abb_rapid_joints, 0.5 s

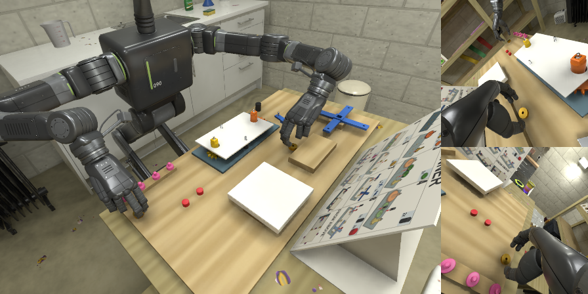R joints 120 88 -106 123 -110 64 -140, 454 -377 60, 0 0 -100, 100 0 0, 43, tips 15 18 124, 24 76 126, 6 75 125, -10 41 66, -21 39 59. L joints 97 20 -77 50 114 -83 -68, 616 82 61, 0 0 -100, 14 99 0, 46, tips 15 -16 124, 23 -77 125, 7 -78 125, -9 -40 66, -21 -39 59. Torso joints 180. Base. Camera 879 -467 519, -57 52 -64, 72 69 -8
T_ROB_R: MoveAbsJ [119.7,87.7,-105.6,123.1,-109.9,63.6,-139.8], vmax, fine, tool0;
T_ROB_R: g_MoveTo 42.7;
T_ROB_R: Set_thumb [15.1,17.8,124.3];
T_ROB_R: Set_index [23.9,75.6,125.6];
T_ROB_R: Set_middle [5.9,75.5,125.3];
T_ROB_R: Set_ring [-9.6,40.7,65.5];
T_ROB_R: Set_little [-20.8,39.5,59.2];
T_ROB_L: MoveAbsJ [96.6,19.8,-76.6,50.4,114.3,-83.4,-67.9], vmax, fine, tool0;
T_ROB_L: g_MoveTo 46.4;
T_ROB_L: Set_thumb [14.8,-16.2,124.5];
T_ROB_L: Set_index [23.5,-77.3,125.2];
T_ROB_L: Set_middle [6.6,-77.7,125.2];
T_ROB_L: Set_ring [-9.5,-39.9,65.9];
T_ROB_L: Set_little [-21.1,-39.3,59.3];
Set_torso [180.2];
Set_base [0.0,0.0,0.0];

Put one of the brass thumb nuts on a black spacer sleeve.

T_ROB_R: MoveAbsJ [116.4,87.9,-107.4,123.1,-113.6,59.6,-138.1], vmax, fine, tool0;
T_ROB_R: g_MoveTo 42.9;
T_ROB_R: Set_thumb [15.2,17.3,124.3];
T_ROB_R: Set_index [23.9,74.8,125.6];
T_ROB_R: Set_middle [5.9,75.1,125.3];
T_ROB_R: Set_little [-21.5,39.4,58.9];
T_ROB_L: MoveAbsJ [96.6,19.8,-76.6,50.3,114.3,-83.4,-67.8], vmax, fine, tool0;
T_ROB_L: g_MoveTo 46.6;
T_ROB_L: Set_thumb [14.9,-15.9,124.5];
T_ROB_L: Set_index [23.5,-77.4,125.2];
T_ROB_L: Set_ring [-9.5,-39.9,66.0];
T_ROB_L: Set_little [-20.9,-39.3,59.2];
Set_base [0.2,-0.1,0.0];
